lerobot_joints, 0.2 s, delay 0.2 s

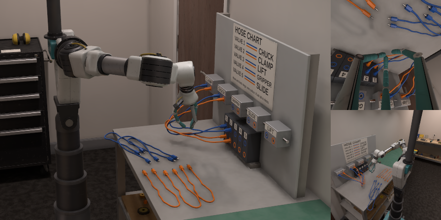R joints 102 59 -117 130 76 -52 -22, 509 -141 155, 21 31 -93, -15 95 28, 14, tips 0 -7 200, 23 14 200, -6 4 200. Torso joints 458. Base. Camera -233 -2191 1025, 28 90 -34, 96 -29 1
{"j1.pos": 101.8, "j2.pos": 58.8, "j3.pos": -117.4, "j4.pos": 130.4, "j5.pos": 75.8, "j6.pos": -52.2, "j7.pos": -22.3, "grip.pos": 8, "thumb_x.pos": 0.0, "thumb_y.pos": -6.8, "thumb_z.pos": 199.7, "index_x.pos": 22.7, "index_y.pos": 13.5, "index_z.pos": 199.8, "middle_x.pos": -6.0, "middle_y.pos": 3.6, "middle_z.pos": 199.6, "t1.pos": 457.7, "forward.pos": 0.0, "left.pos": 0.0, "turn_left.pos": 0.0}

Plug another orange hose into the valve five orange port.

{"j1.pos": 99.4, "j2.pos": 64.7, "j3.pos": -120.3, "j4.pos": 120.2, "j5.pos": 91.8, "j6.pos": -53.8, "j7.pos": -65.9, "grip.pos": 8, "thumb_x.pos": 0.0, "thumb_y.pos": -6.4, "thumb_z.pos": 199.6, "index_x.pos": 22.4, "index_y.pos": 14.3, "index_z.pos": 199.9, "middle_x.pos": -5.4, "middle_y.pos": 3.9, "middle_z.pos": 200.1, "t1.pos": 458.2, "forward.pos": 0.0, "left.pos": -0.2, "turn_left.pos": 0.0}
